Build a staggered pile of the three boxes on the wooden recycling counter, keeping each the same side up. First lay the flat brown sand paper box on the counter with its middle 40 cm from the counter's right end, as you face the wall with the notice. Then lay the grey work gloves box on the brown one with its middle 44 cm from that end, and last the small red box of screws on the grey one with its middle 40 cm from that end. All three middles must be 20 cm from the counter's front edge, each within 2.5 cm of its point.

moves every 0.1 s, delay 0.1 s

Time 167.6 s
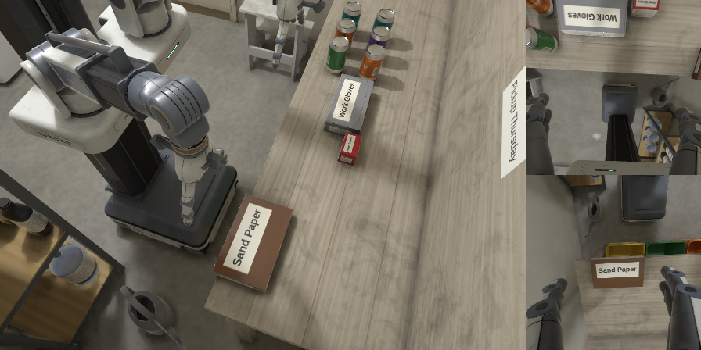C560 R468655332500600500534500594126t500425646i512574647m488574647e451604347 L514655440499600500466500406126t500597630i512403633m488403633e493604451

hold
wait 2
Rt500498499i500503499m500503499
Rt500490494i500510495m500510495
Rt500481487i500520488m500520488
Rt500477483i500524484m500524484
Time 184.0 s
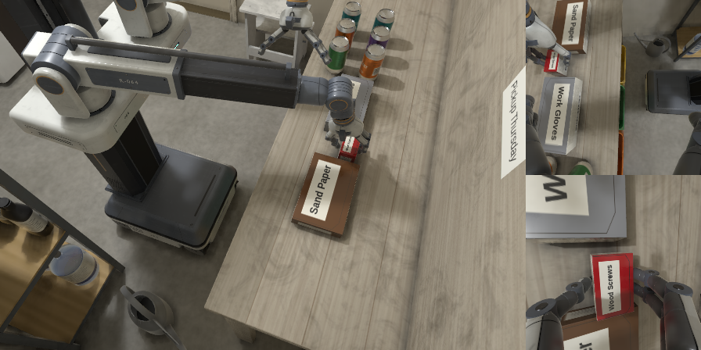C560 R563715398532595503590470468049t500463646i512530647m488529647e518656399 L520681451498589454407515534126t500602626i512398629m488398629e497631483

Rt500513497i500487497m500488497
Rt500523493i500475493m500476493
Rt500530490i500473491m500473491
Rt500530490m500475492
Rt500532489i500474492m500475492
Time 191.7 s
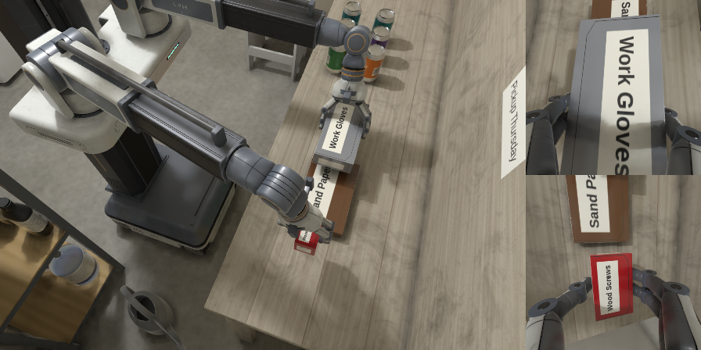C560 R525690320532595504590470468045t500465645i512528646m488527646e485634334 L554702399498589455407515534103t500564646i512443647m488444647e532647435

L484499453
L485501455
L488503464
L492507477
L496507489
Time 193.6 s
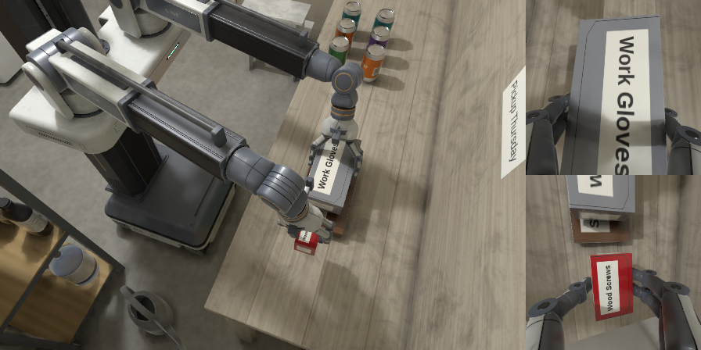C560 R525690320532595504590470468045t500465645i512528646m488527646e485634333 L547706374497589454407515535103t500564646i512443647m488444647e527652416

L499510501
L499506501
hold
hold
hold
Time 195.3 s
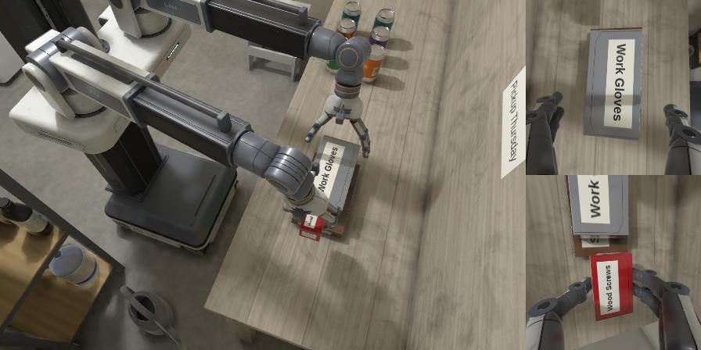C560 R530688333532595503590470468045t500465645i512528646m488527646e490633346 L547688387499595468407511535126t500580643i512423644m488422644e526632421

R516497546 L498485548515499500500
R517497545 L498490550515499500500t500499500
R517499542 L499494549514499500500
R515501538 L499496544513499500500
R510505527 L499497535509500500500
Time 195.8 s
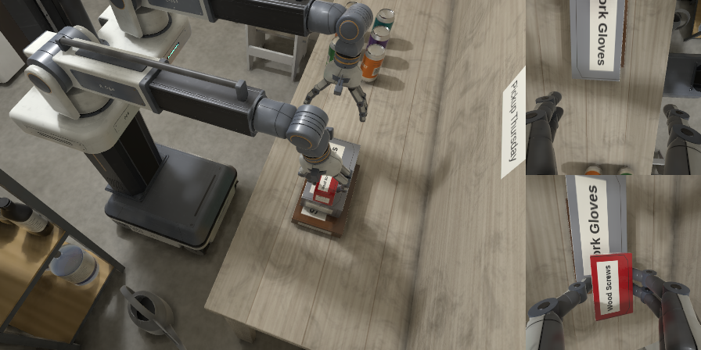C560 R539688353532595503590470468045t500465645i512528646m488527646e496633362 L547683410500600491406503535126t500579643i512422644m488422644e525626428

R506507517 L498498525506500500500
R502505507 L498499513
hold
hold
L499498500
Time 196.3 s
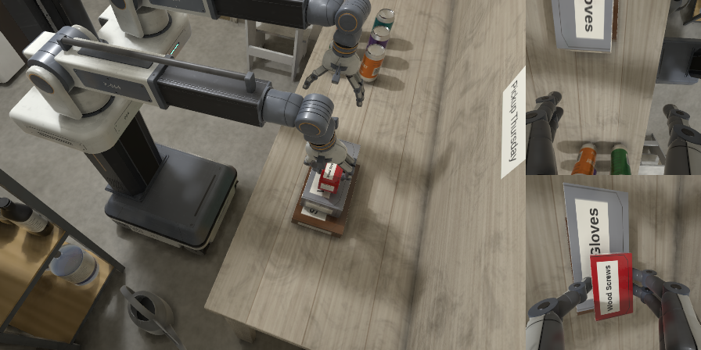C560 R542691361532595503590470468045t500465645i512528646m488527646e499636368 L547683421500600500406500535126t500579643i512422644m488422644e525626433

R499497501500501500500
hold
L499499500
hold
hold
hold
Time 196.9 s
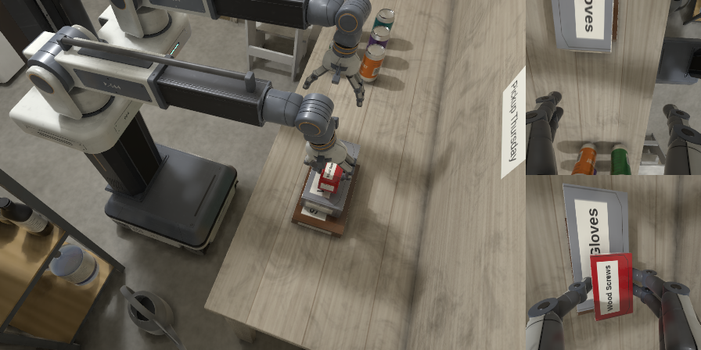C560 R542691362532595503590471467045t500465645i512528646m488527646e499635369 L547683421499600500406499535126t500579643i512422644m488422644e525626433

R499502500 L499498500
R498507500
R498510500
R498509501
R498504501
hold
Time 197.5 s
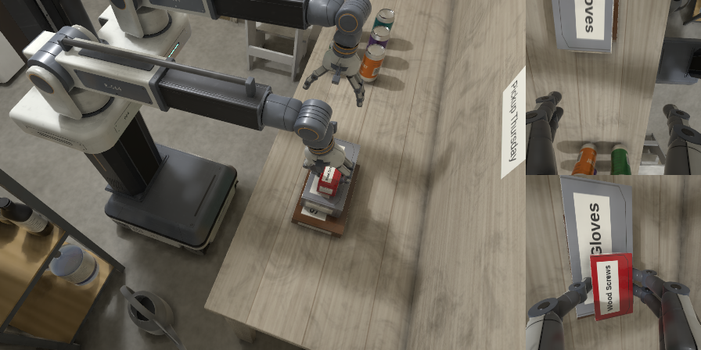C560 R542695361532595503590471467045t500465645i512528647m488527646e499639369 L547683421499600500406499535126t500579643i512422644m488422644e525626433

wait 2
Rt500517496i500487497m500488497
R500498500t500500501i500499500m500499500
R500496501t500498500i500501500m500501500
R500493501t500497500i500502500m500502500
R499485501t500497500i500504500m500504500
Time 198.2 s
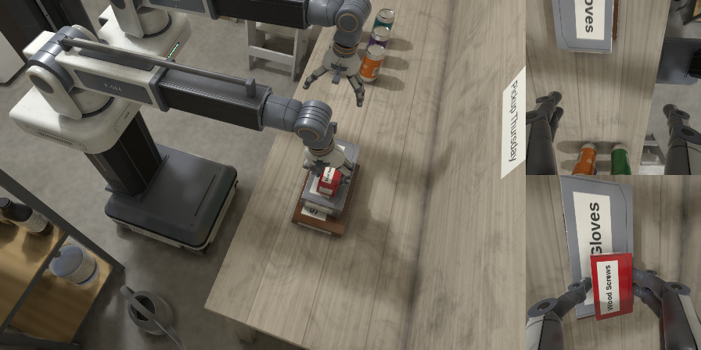C560 R542695362532595503590471467050t500462646i512529647m488528647e499638369 L547683421499600500406499535126t500579643i512422644m488422644e525626433

R498476500t500493500i500511500m500511500
R494464501t500486500i500519500m500520500
R490457503t500481500i500523500m500524500
R479459508t500487500
R471468511t500494499m500509499
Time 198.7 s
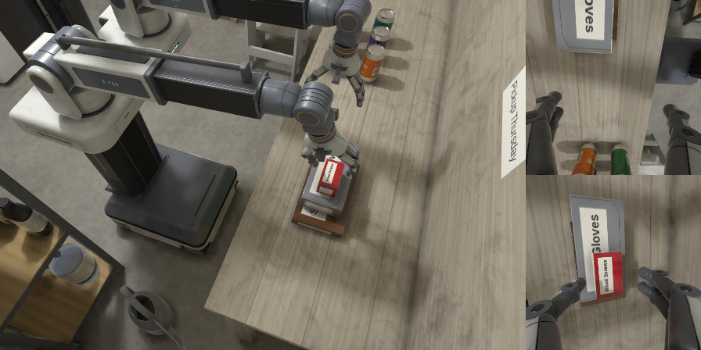C560 R539679362532595503590470467086t500446646i512550647m488550647e495624370 L547683421499600500406499535126t500579643i512422644m488422644e525626433

R473478510
R481486508m500501500
R490492504 L499499500
R496496502
hold
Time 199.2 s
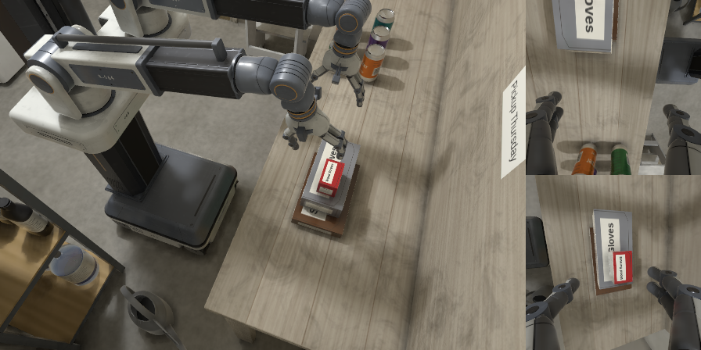C560 R529671366532595503590470467095t500444645i512555647m488556647e487619373 L547683421499600500406499535126t500579643i512422644m488422644e525626433

Rt500500501
hold
hold
hold
hold
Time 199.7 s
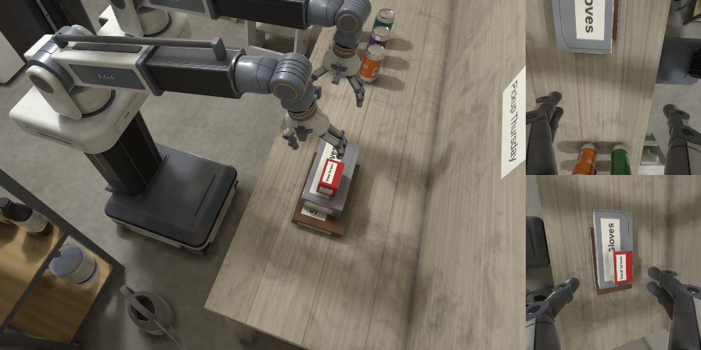C560 R530671366532595503590471467095t500443646i512555647m488556647e487619373 L547683421499600500406499535126t500579643i512422644m488422644e525626433

hold
hold
hold
hold
hold
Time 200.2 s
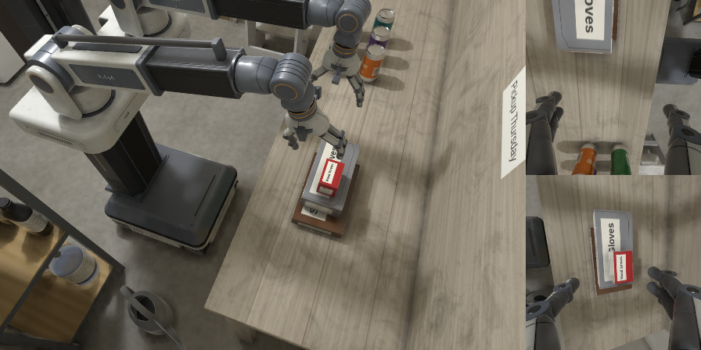C560 R530671366532595503590471467095t500444646i512555647m488556647e487619373 L547683421499600500406499535126t500579643i512422644m488422644e525626433

done
